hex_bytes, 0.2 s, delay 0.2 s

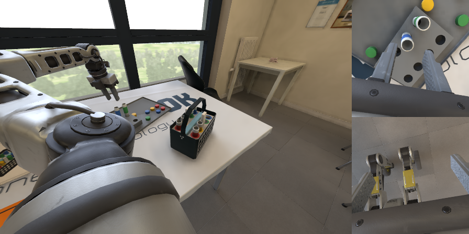R 369 145 -91, 0 100 0, 53 0 -85, 110. L -317 268 535, 5 98 20, 98 -1 -20, 38. Base. Head 58 36. Camera 1193, 0 59 81, 100 0 0

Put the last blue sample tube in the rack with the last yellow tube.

8008008008008008000007E380587D800800800A87800800800800800
